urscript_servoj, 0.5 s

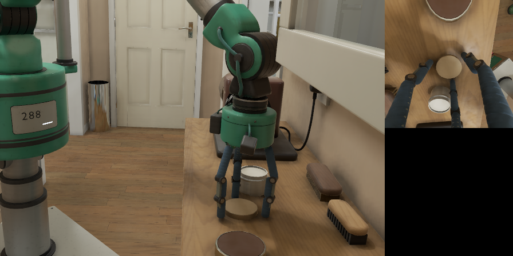R joints -4 47 21 62 0 51 -166, 922 65 15, 0 0 -100, -16 -99 0, 86. Torso joints 155. Camera 1340 -518 397, -66 69 -30, 71 70 4
servoj([-0.0743, 0.8153, 0.3583, 1.0801, -0.0043, 0.8916, -2.9000])
rq_move(84)
set_torso([0.155])

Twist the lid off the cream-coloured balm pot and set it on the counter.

servoj([-0.0741, 0.7408, 0.3471, 1.1168, -0.0042, 0.9400, -2.9004])
